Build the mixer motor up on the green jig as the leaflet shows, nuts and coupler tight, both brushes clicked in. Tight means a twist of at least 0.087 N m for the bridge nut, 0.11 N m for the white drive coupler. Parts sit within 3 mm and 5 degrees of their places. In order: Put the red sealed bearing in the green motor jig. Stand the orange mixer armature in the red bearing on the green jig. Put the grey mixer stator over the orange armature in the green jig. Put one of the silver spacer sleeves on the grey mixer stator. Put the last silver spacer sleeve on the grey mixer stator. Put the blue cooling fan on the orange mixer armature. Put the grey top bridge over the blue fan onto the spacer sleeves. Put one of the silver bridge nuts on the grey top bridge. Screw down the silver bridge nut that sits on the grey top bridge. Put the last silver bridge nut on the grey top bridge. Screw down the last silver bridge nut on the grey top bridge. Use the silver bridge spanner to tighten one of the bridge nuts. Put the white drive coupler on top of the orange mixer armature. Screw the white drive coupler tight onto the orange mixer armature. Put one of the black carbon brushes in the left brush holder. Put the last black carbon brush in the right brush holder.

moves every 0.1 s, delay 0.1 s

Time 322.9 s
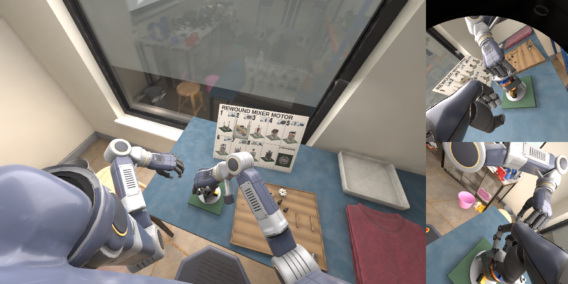C551 R491658314500600499401500511000t512538606i525555608m507545572r490541564l478540558e550629250 L459652330521598503403521488019t515470625i521436625m504435626r488435622l472433609e451634264

Rt505503497i497497497
Rt505503497i497497498
Rt504504497i496497498
Rt504504497
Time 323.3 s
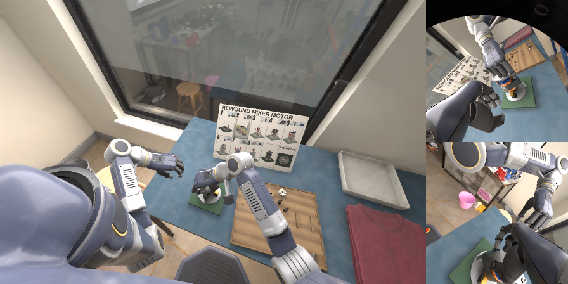C550 R491658314500600499401500511000t516537606i522555608m507545572r490541564l478540558e550629250 L460652330521598503403521488019t515470625i521436625m504435626r488435622l472433609e451634265

hold
Rt502499499i499502500
Rt501498499i499505500
Rt500496500i499506500
